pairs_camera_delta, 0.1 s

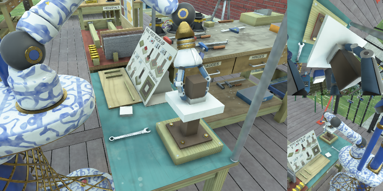R 160 -9 661, 14 97 20, 28 16 -95, 110, tips 0 -111 126, 36 17 148, -34 17 148. Base. Camera 1349, -2 -82 -57

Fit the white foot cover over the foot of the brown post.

position x=+1 y=+23 z=+16 rotation rx=-7.0 ry=+1.4 rz=-1.8 grip=-15 thumb thumb_x=+0 thumb_y=+0 thumb_z=+0 index index_x=-10 index_y=-1 index_z=-2 middle middle_x=+10 middle_y=-2 middle_z=-2 | base forward=+0 left=+0 turn_left=+0.0
